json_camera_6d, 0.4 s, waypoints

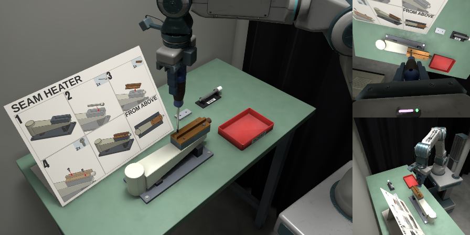R 3 -80 789, 1 75 66, 49 -58 65, 31. Camera 730, -1 -76 -66
{"arm": {"position": [0.003, -0.080, 0.789], "rotation": [-0.873, -0.313, 0.375, 0.488, -0.579, 0.653], "gripper": 0.031}}

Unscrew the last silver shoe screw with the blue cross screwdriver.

{"arm": {"position": [0.002, -0.079, 0.792], "rotation": [-0.886, 0.312, -0.344, -0.464, -0.578, 0.671], "gripper": 0.022}}
